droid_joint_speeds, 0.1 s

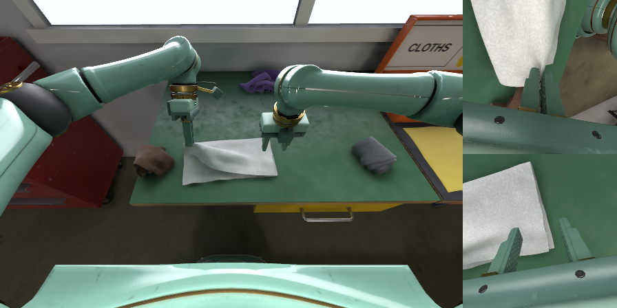R joints 95 36 -95 110 113 -100 104, 464 -131 864, 1 1 -100, 3 -100 -1, 50. L joints 89 23 -85 77 159 -138 19, 462 121 891, -55 1 -84, -84 1 55, 4. Torso joints 259. Base. Head 0 57. Camera 170 0 1279, 54 0 -84, 0 -100 0

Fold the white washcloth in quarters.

[0.00, 0.00, 0.00, 0.00, 0.00, 0.00, 0.01, 0.55, 0.03, 0.01, -0.03, -0.01, 0.09, -0.03, 0.01, 0.98, 0.000, 0.000, 0.000, 0.00, 0.00, 0.00]
